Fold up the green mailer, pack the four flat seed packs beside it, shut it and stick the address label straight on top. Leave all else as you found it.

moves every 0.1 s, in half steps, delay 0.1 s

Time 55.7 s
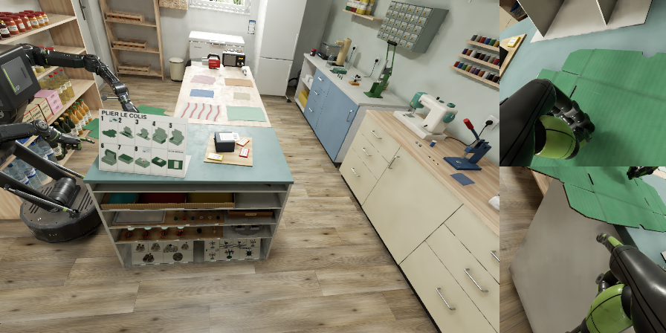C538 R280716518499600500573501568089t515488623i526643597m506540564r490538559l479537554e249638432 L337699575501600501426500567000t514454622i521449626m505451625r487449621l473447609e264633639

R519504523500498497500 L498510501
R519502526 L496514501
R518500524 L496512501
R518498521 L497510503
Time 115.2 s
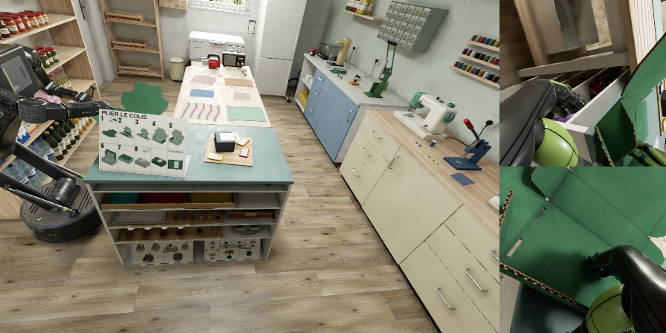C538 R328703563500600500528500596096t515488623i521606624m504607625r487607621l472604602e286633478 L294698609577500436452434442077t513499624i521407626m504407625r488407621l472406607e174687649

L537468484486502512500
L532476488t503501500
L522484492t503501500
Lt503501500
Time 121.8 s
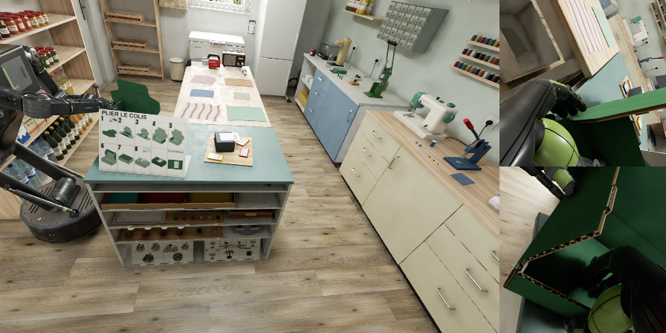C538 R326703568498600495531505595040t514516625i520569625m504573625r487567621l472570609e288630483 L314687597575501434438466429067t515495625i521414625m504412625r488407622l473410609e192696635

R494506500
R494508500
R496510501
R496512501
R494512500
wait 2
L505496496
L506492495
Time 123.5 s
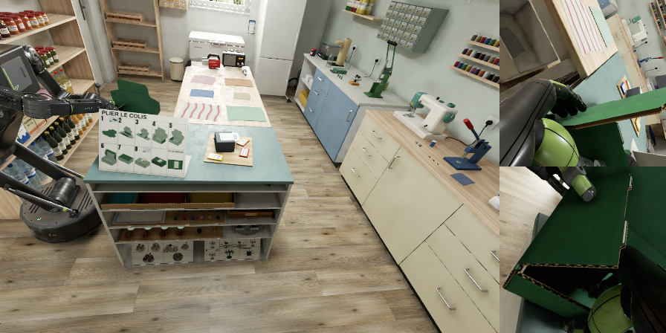C538 R326703568499600496531505595040t514515625i520568625m504572625r487567621l472570609e288631483 L318685596575501434438466429068t516496624i521414625m504411625r488407622l473410609e198696635

Ll499499499
L505500493l499496499
Ll498495498
hold
Rt500499500i500508500m500508500r500508500l500508500
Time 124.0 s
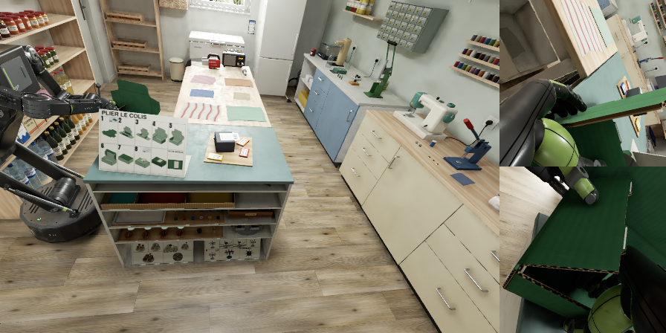C538 R326703568499600496531505595040t514515625i520568625m504572625r487567621l472570609e288631483 L319685596575500434438466429069t516496625i521414625m504411625r488406622l472407608e199697634

Rt500499500i499513501m500512502r501513502l503507500 Ll500501500
Rt500501500i499514501m500514502r501514502l502513499
Rt500501500i499514501m500514502r500514501l501513498
Ri499514501m501514502r499514500l498512498 Ll499498499
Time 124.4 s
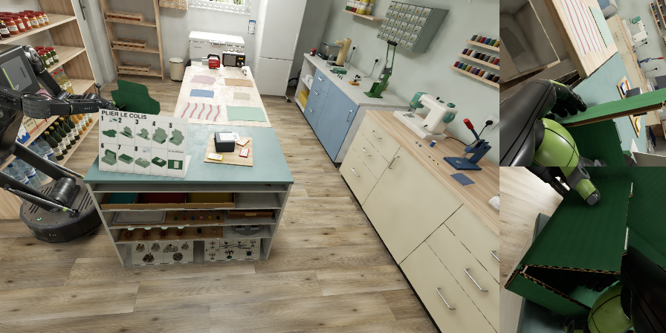C538 R325703568499600496531505595047t514515625i519575625m504579625r488584623l474584609e288631483 L319685596576500434438466429069t516496625i521414625m504411625r488406622l473409608e199697634

Ri499514500m502514501r499514499l497512497 Ll498495498
Ri500514500m502514501r499514498l497511496
Ri501514500m501514501r499514497l497511496
Ri502514499m500514500r499514496l497511495
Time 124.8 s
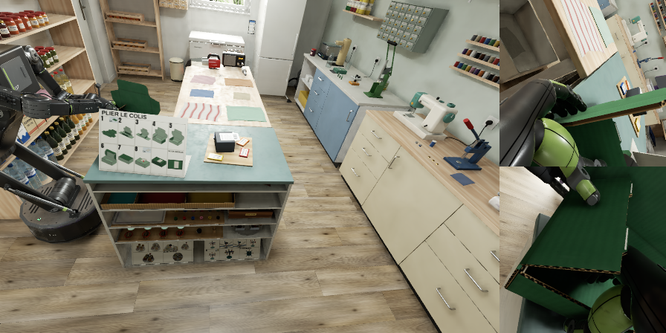C538 R325702568499600496531504595057t514514624i519586625m506587625r487602621l470599604e288631483 L319685596575500434438466429068t516496625i521414625m504411625r488406622l472407608e199697634

Ri503514498m499514500r499514496l497511494 Ll500501500
hold
Ri499503500m498514499r499513494l498509494
Rr499513493l498508493
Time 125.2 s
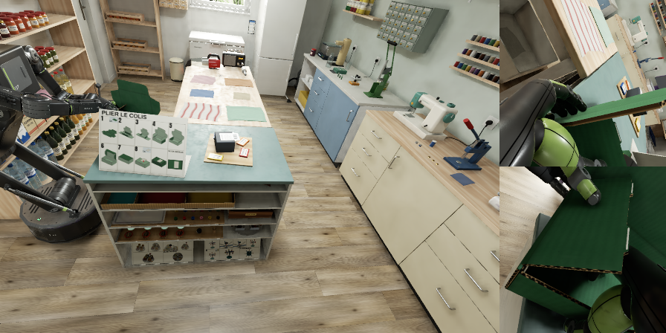C538 R325703568499600496531504595066t513514624i522600623m505590624r486616617l467609599e288631483 L319685596576501434438466429068t516496625i521414625m504411625r488406622l472409608e199697634

Rm497514499r498513493l498507494 Ll499496499
R497502497500500500500i499501501m498514499r499508495l498505495 Ll499495498
R496494493504502499500i499500501m499514498r499506496
R499482490513502497500i500500501m502514497r500505497 Ll500499500
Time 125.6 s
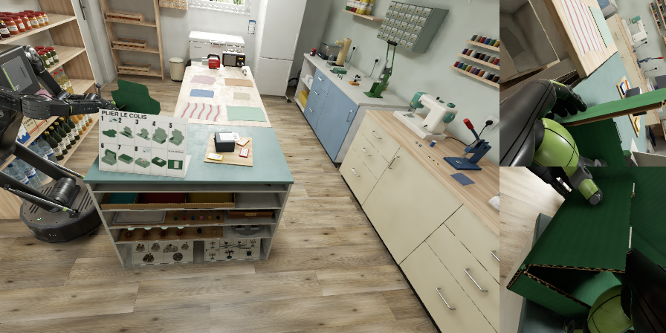C538 R325703568499600497531503595074t513514625i519601624m502607622r484631609l465618591e288631482 L319685596575500434438466429069t517496625i521414625m504411625r488406622l472406608e199697634

R500472487518502493500i500504499m502514496 L499500498l500502501
R498472488519502494500i501506498m501512496r500502499
R498476491519500494500i501506499m500508498
R498482494520500493500i501502500m500505499
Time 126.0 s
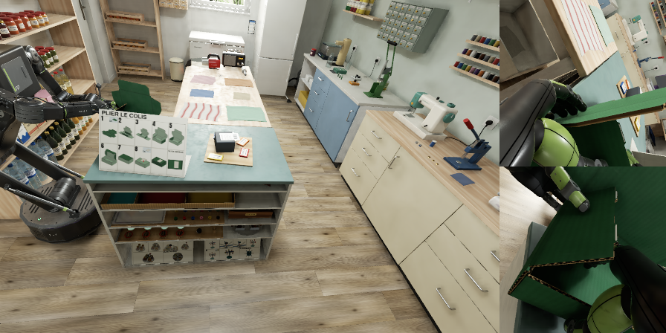C538 R326698566504599512532487594086t514515624i520606623m504624617r484636606l464619590e285632473 L319685595575500434438466429068t517496625i521414625m504411625r488406622l472408608e199697634

R498482494520502493500i501503500m500504500
R499484493520502493500i501505498m500504499
R498484494520500493500m500504499
R496484495520500493500m500504499
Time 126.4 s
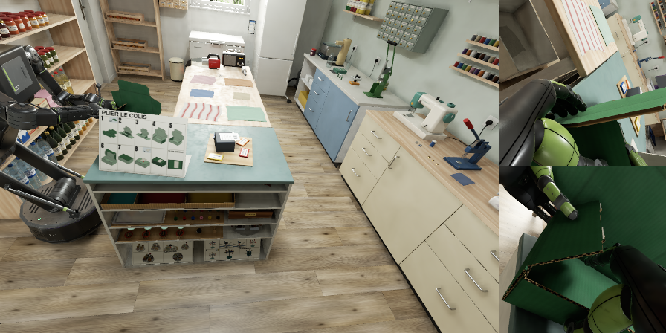C538 R326694566509596528531471590090t514514625i521610623m504630617r484636606l464619590e281636466 L319685595575500434438466429069t518496625i521414625m504411625r488406622l472408608e199697634

R495486497520502493500m500504499
R496488495519502494500m500504499
R495486497519500494500m500504499
R495486497519500492500m500504498
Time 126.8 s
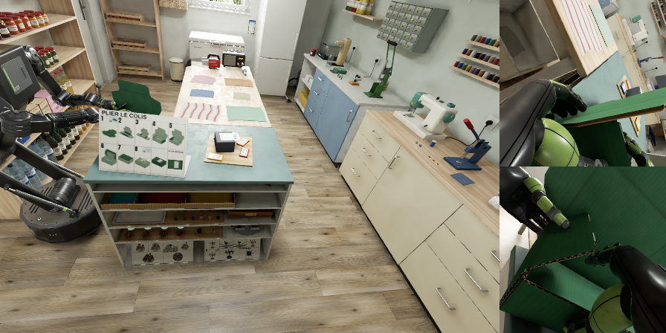C538 R325691565514590541530456585095t513513625i521610622m504636615r484636606l464619590e277642461 L319685595575500434438466429069t518496625i521414625m504411625r488406622l472408608e199697634

R495488497519502492500m500504498
R495488497520502493500m500504498
R495488497520502493500m500503498
R493490495520502493500m500503499
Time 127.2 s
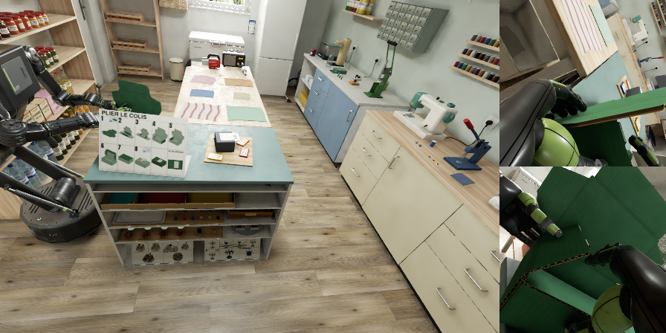C538 R325689565519582554528443577096t513512625i521610622m504641613r484636606l464619590e271652457 L319685595575500434438466429068t518496625i521414625m504411625r488406622l472408608e199697634

R492490497520502493500
R490492498520502493500
R493492498519502492500
R493494498515502493500
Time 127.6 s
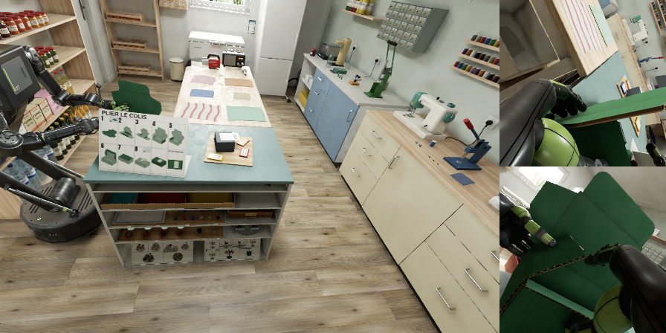C538 R324687564525572565526430567096t512512624i521610622m504643612r484636606l464619590e262665457 L319685595575501434438466429068t518496625i521414625m504411625r488406622l472408608e199697634

R494496500512502495500
R496496501
hold
hold
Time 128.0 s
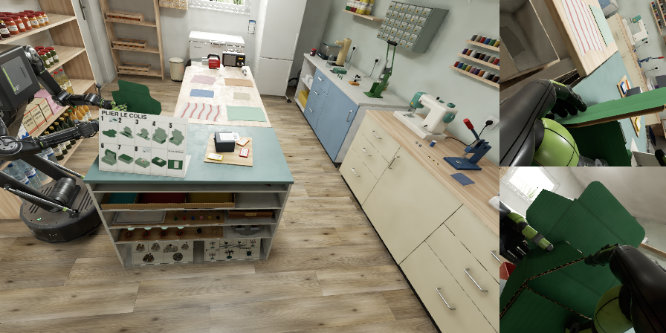C538 R323686564527568569525426563096t512512624i521610622m504643612r484636606l464619590e258670458 L319685595575501434438466429068t518496625i521414625m504411625r488406622l472408608e199697634

R498498501
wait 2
R497494500504498499500
R494492500509498498500
R489492499512496495500
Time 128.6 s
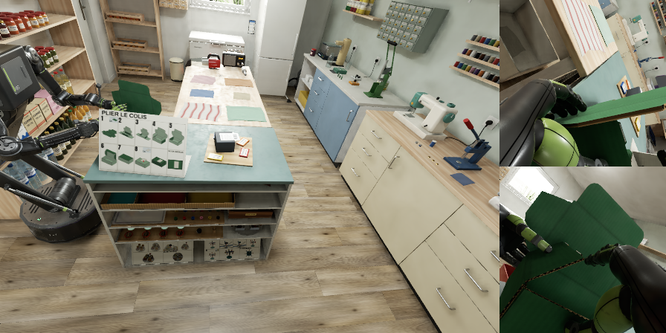C538 R323686563526565571524424561096t512512624i521610622m504643612r484636606l464619590e257672459 L320685595575500434438466429068t518496625i521414625m504411625r488406622l472408608e199697634

R484490500513496494500
R480492501512498495500
R477494501510498497500
R473496505
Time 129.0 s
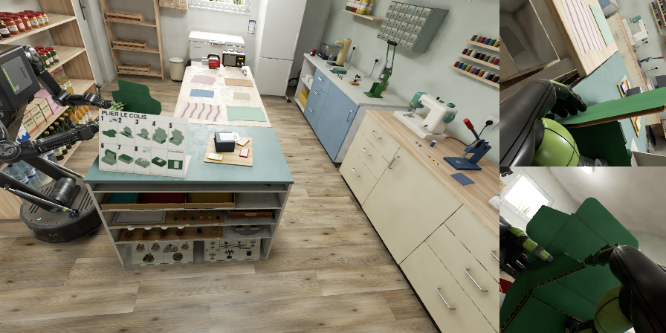C538 R320684563527559576520419555096t512512624i521610622m504643612r484636606l464619590e252678461 L319685595575501434438466429068t518496625i521414625m504411625r488406622l472408608e199697634

R471498509e491500492
R474498512494498502500
R483500511488500505500
R489500512485500505500
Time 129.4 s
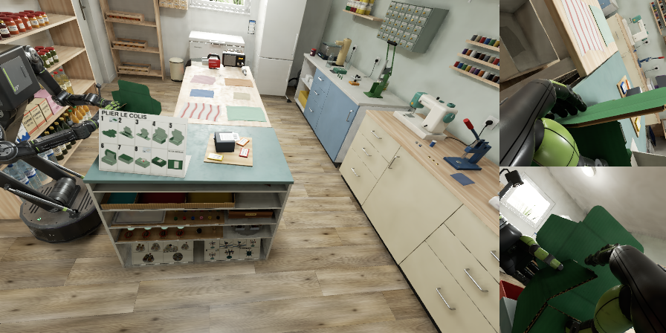C538 R314684565526561575521421558096t512513624i521610622m504643612r484636606l464619590e252675457 L319685595575500434438466429068t518496625i521414625m504411625r488406622l472408608e199696634

R491500511484500506500
R494500508484500506500
R497498505484500506500
R498500507484498506500
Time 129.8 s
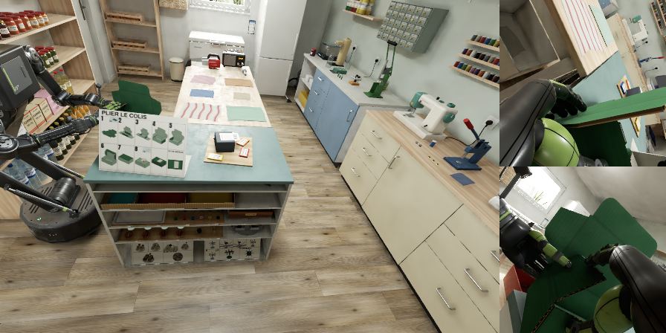C538 R313685567523571567524430567096t512513624i521610622m504643612r484636606l464619590e262661453 L319685595575500434438466429068t518496625i521414625m504411625r488406622l472408608e199697634

R501500507484500506500
R501500507484500506500
R504500505484500506500
R508504503484500506500
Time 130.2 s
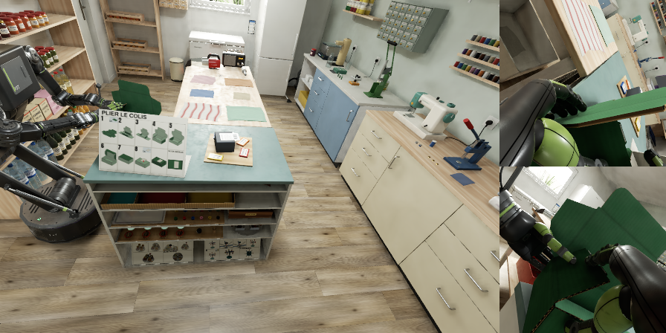C538 R314685568520578559526438574096t513513624i521611622m504643612r484636606l464619590e270647454 L319685595575500434438466429068t518496625i521414625m504411625r488406622l472408608e199697634

R513504500483500504500i500503499
R510504499485500505500i500505498 Ll500501500
R510502499490500503500i499504498
R506502500494500502500i499501499 Ll500501500
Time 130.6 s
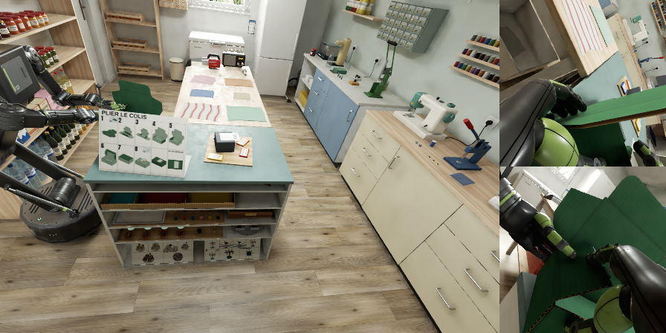C538 R316686567517585550528448580096t514514624i522616620m504643612r484636606l464619590e278630459 L320685595575501434439466429066t516494625i521414625m504411625r488406622l472409608e199697634

Ri498499500
Ri497494503
hold
Ri497494503
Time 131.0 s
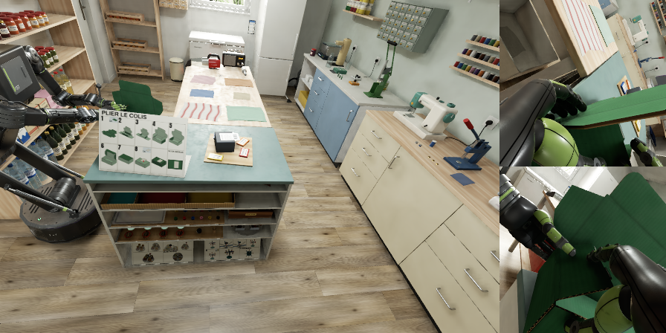C538 R317687567516586549529448581096t513514624i521615620m504643612r484636606l464619590e279629459 L320685595575501434438466429066t516493625i521414625m504411625r488406622l472409608e199697634

Ri498494503 Ll500501501
Ri500492503
Ri501491504 Ll500500501
hold
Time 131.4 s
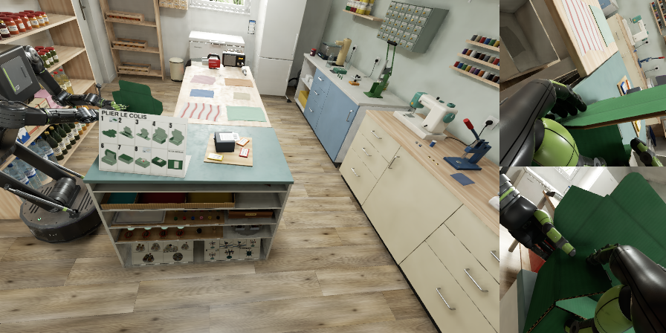C538 R317687567516586549529448581096t513514625i521611622m504643612r484636606l464619590e279629459 L320685595575501434439466429066t516493625i521414625m504411625r488407622l472409609e199697634

hold
R500500500497500500500 L491498502500500497500l500498499
R503500500496500501500 L481498503502500496500l500495498
R506502500494498502500 L479500503502500493500
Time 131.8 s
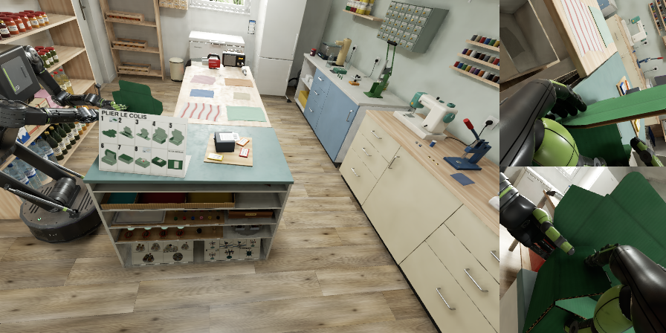C538 R317687567516586548529450581096t514514625i522608623m504643612r484636606l464619590e279628460 L318685596576500434438467429065t516493625i521414625m504412625r488407622l473410609e197697633

R508502501491498502500 L480504504504502489500l499497499
R510504499491498502500 L484508503505502488500l499501500
R508504501491498502500i500506498 L488512502507502489500
R507504502491498502500 L493514501507500489500l500501500
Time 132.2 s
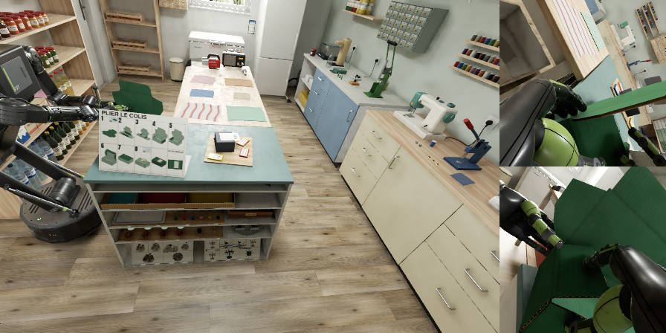C538 R319688567514589543528455585096t514514625i522608623m504643612r484636606l464619590e280626462 L315687596574496433435475428065t516493625i521414625m504412625r488407622l473411609e191698631

R505502503491498502500i499506497 L494512500508500488500
R504502502491500502500i498506497 L497512500508502488500l499497499
R504502502490500503500i498506497 L500512500505502488500
R505502503490500503500i498506497 L503512500505500488500
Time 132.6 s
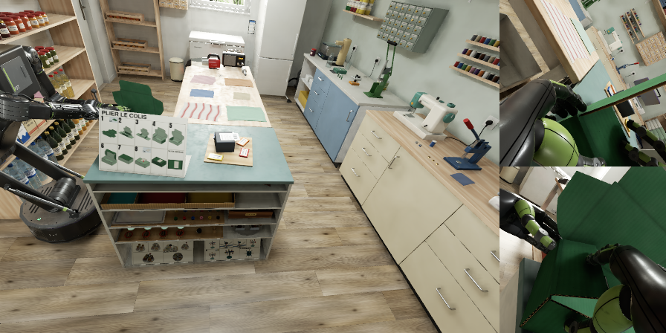C538 R320688567512592538528460587096t514515625i521614621m504643612r484636606l464619590e282624464 L314689596574494432432485428065t516493625i521414625m504412625r488407622l473413610e189699627

R504502502491500502500i499501499 L503512500508500488500
R501502502491500502500i500495502 L504510499508500488500
R501502502490502503500 L503508497507500489500
R501502502491502502500 L503506497505500490500
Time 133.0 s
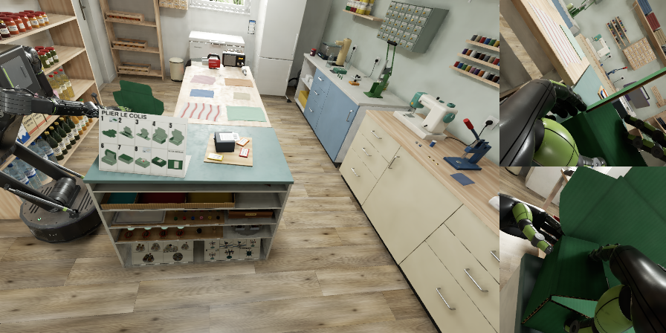C538 R321689568510594532529467590096t514514625i521617619m504643612r484636606l464619590e284617469 L315692596573491432431496427065t516493625i521414625m504412625r488407622l473412610e189701619

R501502502493500501500 L502504499505500493500
L502502499
Ri500497502
hold
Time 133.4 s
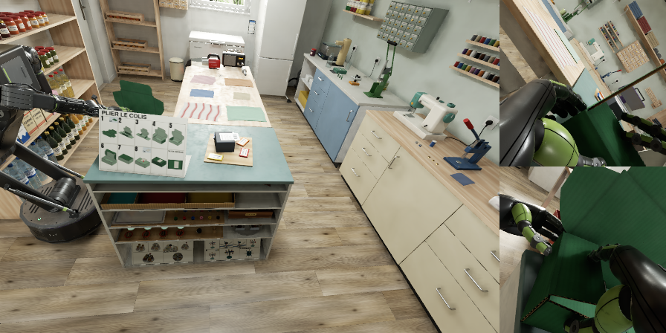C538 R322689568509595529529470591096t514514625i521616619m504643612r484636606l464619590e284615471 L316693596572490432431500427065t516493625i521414625m504412625r488407622l473412610e190701616

hold
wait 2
L499496498
L497496500
L497496500
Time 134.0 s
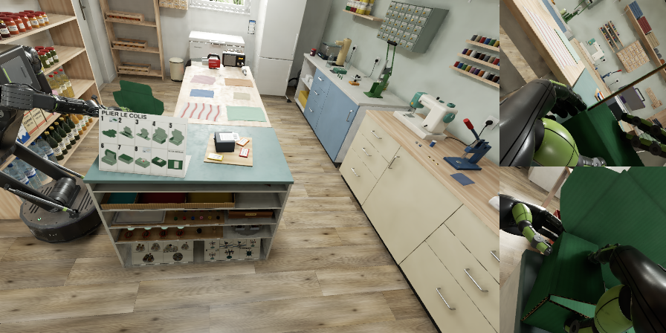C538 R321689568509595529529469591096t514514625i520616620m504643612r484636606l464619590e284615471 L316693596573490432431499427065t516493625i521414625m504412625r488407622l473412610e190701616

hold
hold
R503500500496498501500
R507502502493496504500
R511506504488496505500 L499498498
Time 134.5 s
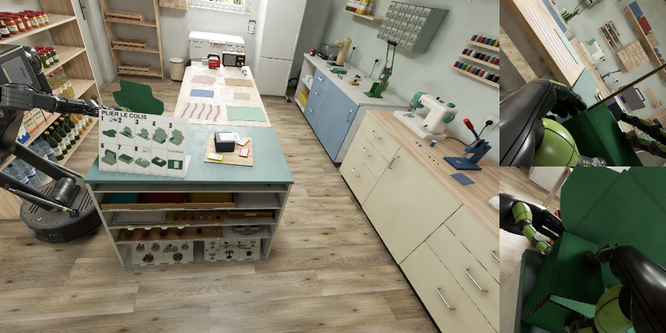C538 R322689567508596527528471592096t514514625i521615620m504643612r484636606l464619590e285617471 L316693596572490432431499427065t516493625i521414625m504412625r488407622l473412610e189701616

R512508505485496507500 L502498499
R510506505485496507500e510492533
R504506505484496509500 L502498499e503502492
R500504506484496509500
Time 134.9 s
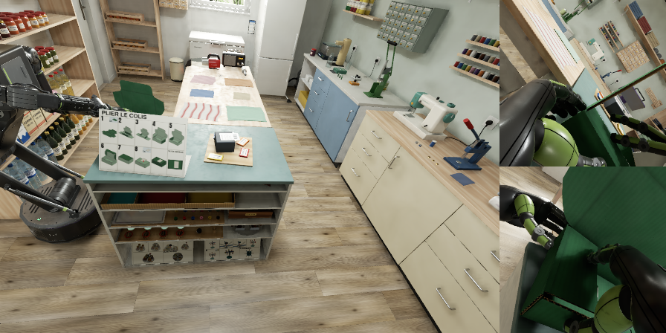C538 R324691568503598519527481594096t514514625i521614621m504643612r484636606l464619590e286616476 L316693596572490432431499427066t516493625i521414625m504412625r488407622l473412610e190701617

R500504506485498510500 L502498499
R498506504485498510500
R498506504485496510500
R495506504485496510500 L500500500
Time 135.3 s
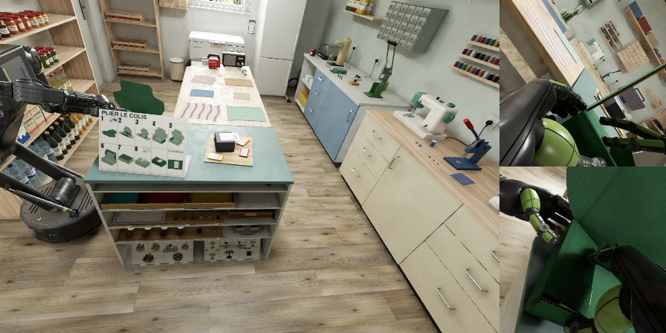C538 R324693568494600506525495597096t513514625i521614621m504643612r484636606l464619590e288614484 L317693596572490432431499427066t516493625i521414625m504412625r488407622l473412610e190701616

R495508504486496512500 L502500499
R495508504489498509500
R494508502491498505500
R493504501494498502500
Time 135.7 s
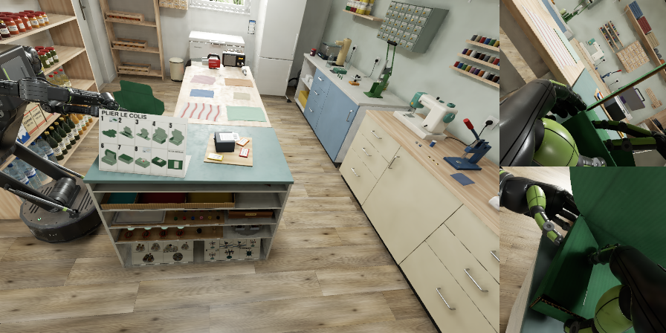C538 R324694569487599499523504597096t513513625i520614621m504643612r484636606l464619590e289615488 L317693596572490432431499427066t516493625i521414625m504412625r488407622l473412610e191701615

hold
hold
R497504500497500503500
R494506500497498505500
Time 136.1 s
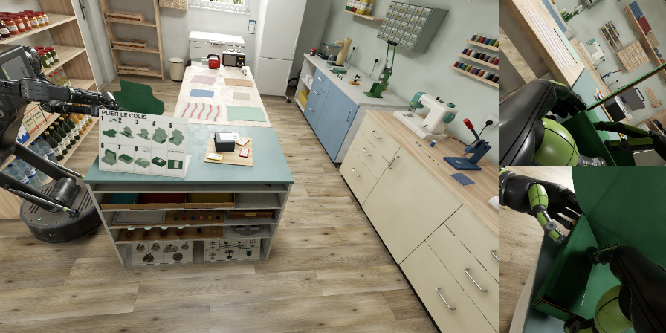C538 R323694569486599496522507597096t513513624i520614620m504643612r484636606l464619590e289615489 L317693596572490432431499427066t516493625i521414625m504412625r488407622l473412610e191701615

R492508499495498507500
R490508501495498507500
R490508501494498508500
R489508499494498508500
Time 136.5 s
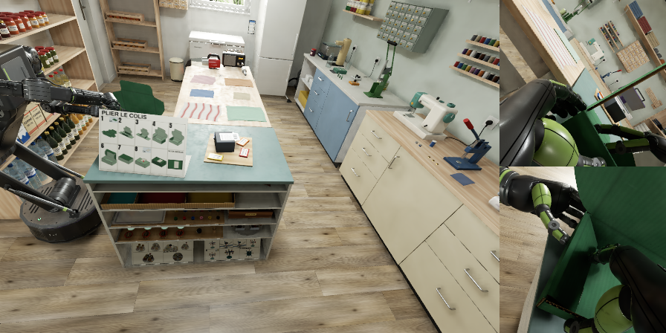C538 R322696569481598494521510597096t513514624i520615620m504643612r484636606l464619590e289616491 L317693596572490432431499427066t516493625i521414625m504412625r488407622l473412610e191701615

R487510500495498510500
R484508500496496511500 L502498499
R486506502498496510500
R486506502498496510500
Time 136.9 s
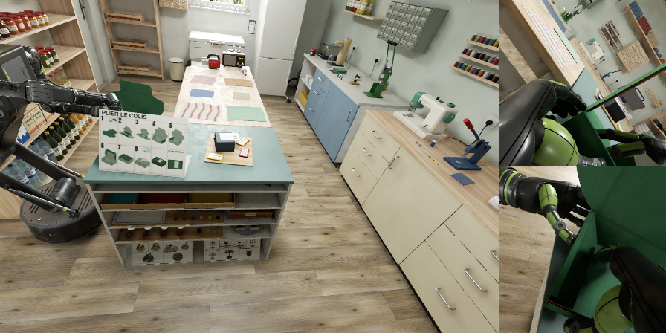C538 R320697569474596491518514597096t513514624i519615620m504643612r484636606l464619590e290619493 L317693596572490432431499427066t516494625i521414625m504412625r488407622l473412610e191701616

R484506503498496510500
R484506503499494508500
R486504502501494507500 L502496499
R486504502500496506500t500501500
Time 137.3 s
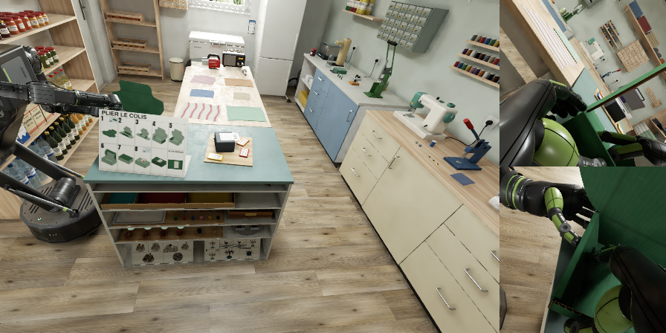C538 R318698569468594490515515598096t513514624i517615620m504643612r484636606l464619590e290621494 L317693596572490431431499428067t516495625i521414625m504412625r488407622l473412610e191701616

R487504500498496504500t500500501
hold
hold
hold
R488504502
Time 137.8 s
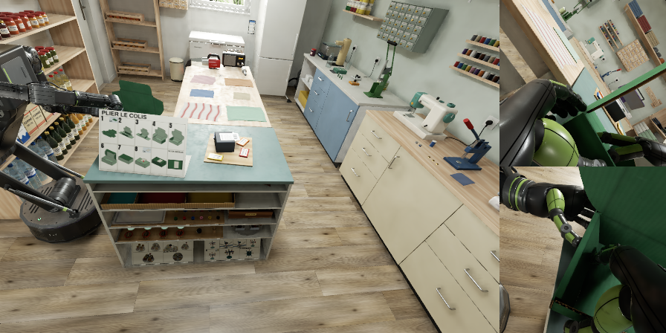C538 R318698569467594490515515598096t513512625i516616619m504643612r484636606l464619590e290622494 L317693596572490431431499428068t516496625i521414625m504412625r488407622l473412610e191701616

R486504502
R481504503
R479504503
R479506503
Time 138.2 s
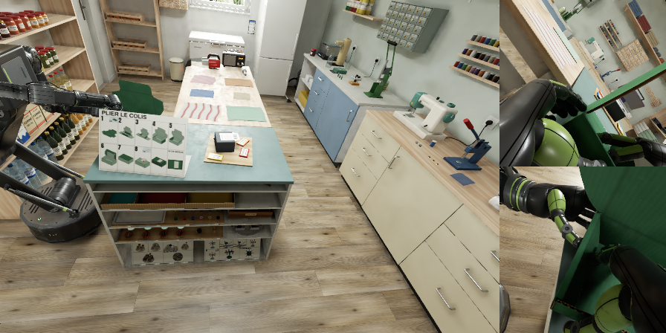C538 R317698569467594490516515598096t513512625i514616619m504643612r484636606l464619590e290621494 L317693596572490431431499428069t516497624i521414625m504412625r488407622l473412610e191701617

R480506504
R480506504
hold
R481506503
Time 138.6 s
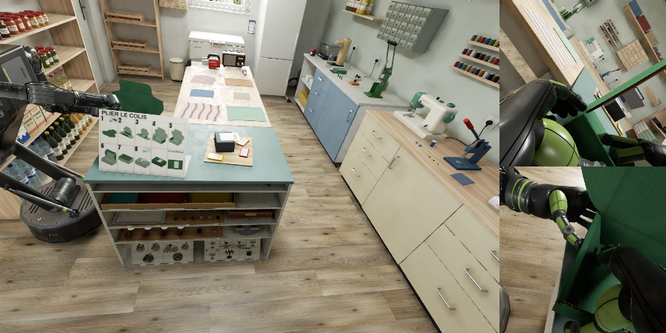C538 R316698569468594491516515598096t512512625i513616619m504643612r484636606l464619590e290621493 L317693596572490431431499428070t516498624i521414625m504412625r488407622l473412610e191701617

hold
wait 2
R484508503
R487510503
R488514502 L503498495
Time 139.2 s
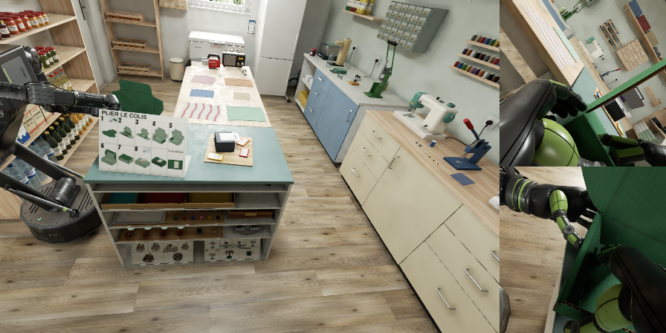C538 R316698569468594491516515598096t513512625i513616619m504643612r484636606l464619590e290621493 L317693596572490431431499428070t516499624i521414625m504412625r488407622l473412610e191701617

R488518502
R488518502 L506498495
R487518503
R484518503 L506496495
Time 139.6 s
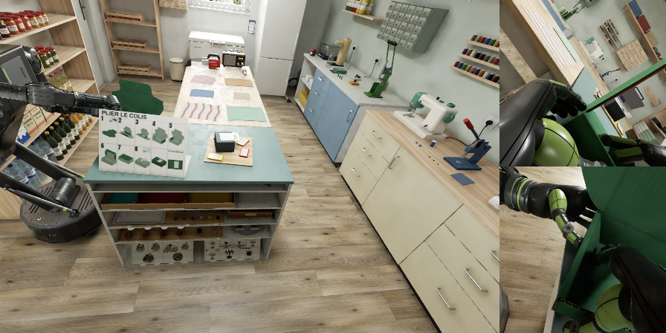C538 R316698569468594492516514598096t514511625i514616619m504643612r484636606l464619590e290622493 L317693596572490431431499428070t516498624i521414625m504412625r488407622l473412610e191701617

R481518503
R479518503e502500514 L508496494
R474516504 L509496495
R471516506
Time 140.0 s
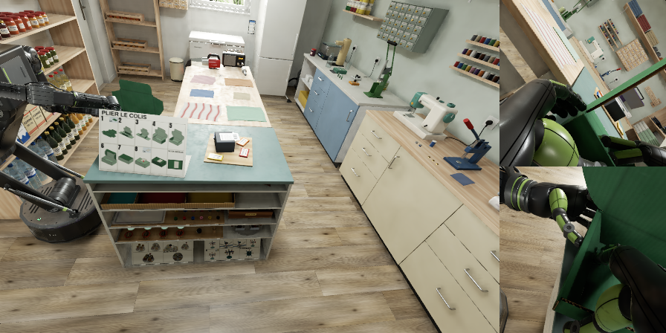C538 R316699569468595492517514598096t512511625i513617618m504643612r484636606l464619590e290621493 L317693596571490431430499428071t516499624i521414625m504412625r488407622l473412610e191701617

R471516506
hold
R474516506
hold
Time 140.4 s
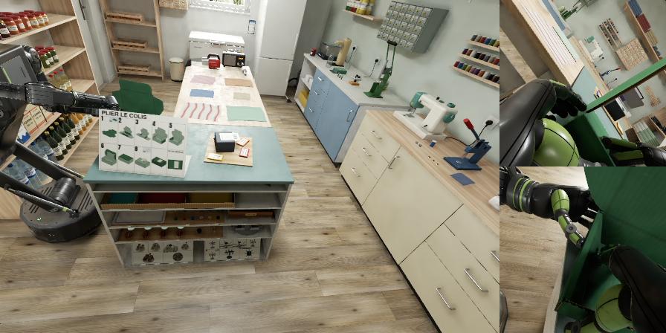C538 R315699569468595493518513598096t512510625i511617618m504643612r484636606l464619590e290621492 L317693596571490431430499428072t517500624i521414625m504412625r488407622l473412610e192701617

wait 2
R475512508
R475508508
R477504507
R477502507
R477500507
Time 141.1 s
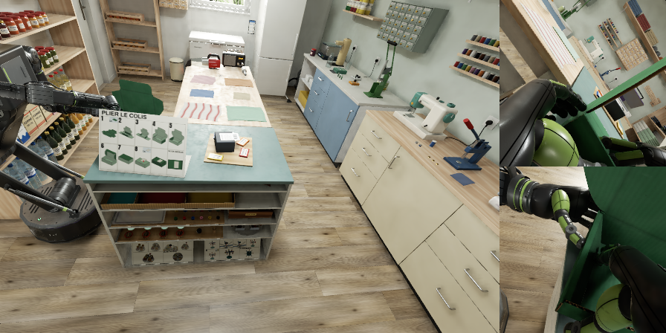C538 R315698569468594492518514597096t512510625i510617618m504643612r484636606l464619590e290620492 L318693596571490431430499428072t517500624i521414625m504412625r488407622l473412610e191701617

R477498507
R477496507
R475496508
hold
